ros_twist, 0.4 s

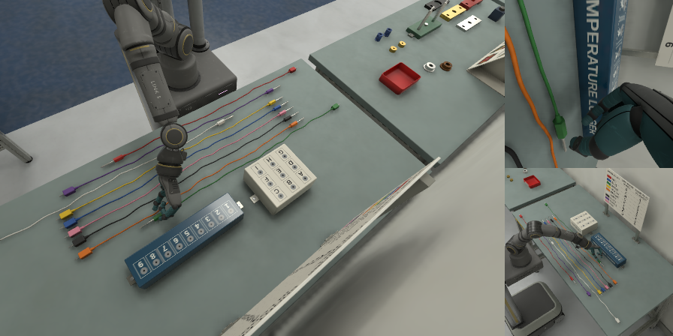R 499 -326 39, -6 -71 -71, 100 -3 -6, 10, tips 12 23 105, 13 56 106, 5 36 63. Base. Camera 802 -329 747, -33 37 -87, 62 78 10

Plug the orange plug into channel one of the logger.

twist: {linear: {x: -0.001, y: -0.004, z: -0.047}, angular: {x: 0.00, y: 0.08, z: 0.01}}
gripper: {position: 0.010}
thumb: {thumb_x: 0.000, thumb_y: 0.000, thumb_z: 0.000}
index: {index_x: 0.000, index_y: 0.000, index_z: 0.000}
middle: {middle_x: 0.000, middle_y: 0.000, middle_z: 0.000}
cmd_vel: {linear: {x: 0.000, y: 0.000}, angular: {z: 0.000}}
